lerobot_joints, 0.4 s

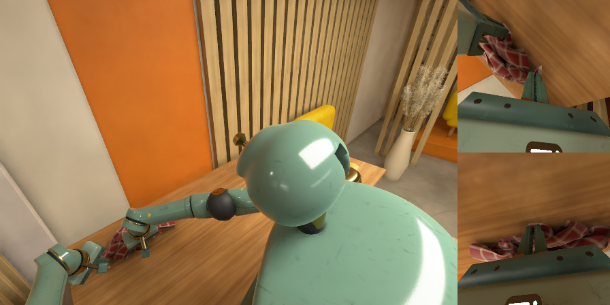R joints 87 -19 -87 16 -141 77 -145, 690 14 776, 34 -9 -93, 25 97 0, 6. L joints 90 22 -89 46 -91 62 -173, 722 145 812, 29 -46 -84, -7 87 -49, 2. Torso joints 229. Base. Camera 76 249 1477, 51 -70 -50, -83 -56 -6
{"right_j1.pos": 87.3, "right_j2.pos": -19.4, "right_j3.pos": -87.1, "right_j4.pos": 16.0, "right_j5.pos": -141.2, "right_j6.pos": 77.2, "right_j7.pos": -145.5, "right_grip.pos": 6, "left_j1.pos": 90.2, "left_j2.pos": 22.0, "left_j3.pos": -89.3, "left_j4.pos": 46.2, "left_j5.pos": -90.7, "left_j6.pos": 61.7, "left_j7.pos": -172.6, "left_grip.pos": 2, "t1.pos": 228.7, "forward.pos": 0.0, "left.pos": 0.0, "turn_left.pos": 0.0}

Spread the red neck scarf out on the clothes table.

{"right_j1.pos": 87.2, "right_j2.pos": -19.5, "right_j3.pos": -86.3, "right_j4.pos": 15.5, "right_j5.pos": -141.9, "right_j6.pos": 77.2, "right_j7.pos": -145.9, "right_grip.pos": 3, "left_j1.pos": 90.2, "left_j2.pos": 22.0, "left_j3.pos": -89.2, "left_j4.pos": 46.0, "left_j5.pos": -90.7, "left_j6.pos": 61.8, "left_j7.pos": -172.8, "left_grip.pos": 0, "t1.pos": 228.7, "forward.pos": 0.1, "left.pos": 0.1, "turn_left.pos": 0.0}
